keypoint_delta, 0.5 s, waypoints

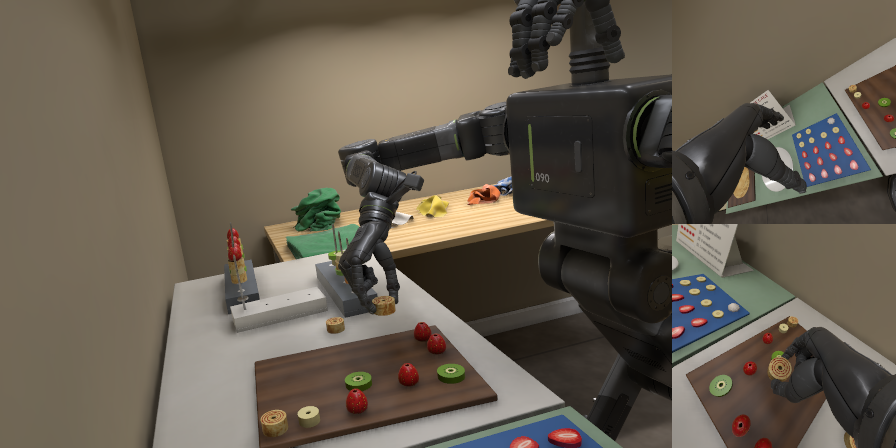R 31 349 859, 22 93 -30, -80 -1 -60, 20, tips 15 23 124, 15 71 125, 6 45 64, -10 42 57, -22 41 52. L 232 -3 558, 0 100 0, 93 0 36, 96, tips 15 12 123, 21 -106 124, 4 -106 125, -13 -107 122, -28 -104 102. Base. Camera 480, -3 23 97, 99 13 0

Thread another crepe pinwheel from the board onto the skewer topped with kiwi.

R475459619471501476489501504t501510498i502490498m500501499r500501499l500500500 L500500501500500499500499499 B500500500
